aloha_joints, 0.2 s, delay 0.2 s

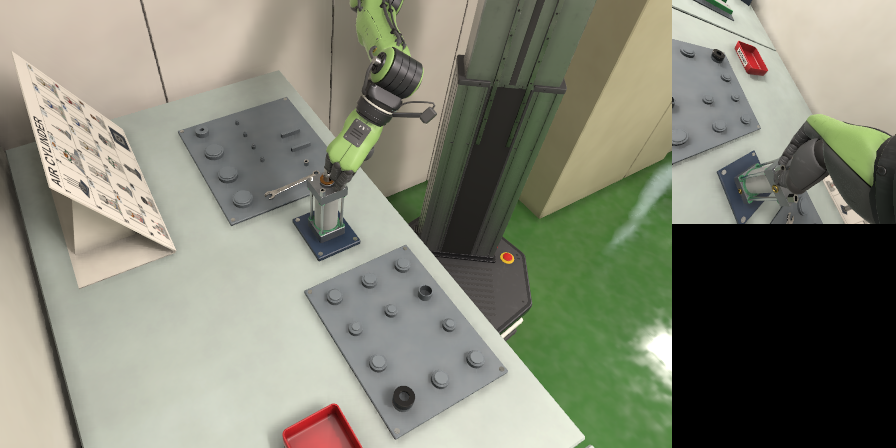R joints -13 32 115 -80 37, 382 -374 160, -16 -19 -97, 88 -48 -5, 1, tips 15 36 124, 16 58 125, 7 45 63, -10 43 56. Torso joints 945. Base. Camera 1085 -335 881, -64 -5 -77, -11 99 3
[-0.227, 0.560, 2.005, -1.397, 0.646, 0.01, 0.015, 0.036, 0.124, 0.016, 0.058, 0.125, 0.007, 0.045, 0.063, -0.010, 0.043, 0.056, 0.945, 0.000, 0.000, 0.000]

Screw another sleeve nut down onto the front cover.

[-0.228, 0.561, 2.004, -1.395, 0.646, 0.07, 0.015, 0.031, 0.124, 0.015, 0.062, 0.125, 0.007, 0.044, 0.067, -0.010, 0.042, 0.061, 0.945, 0.000, 0.000, 0.000]
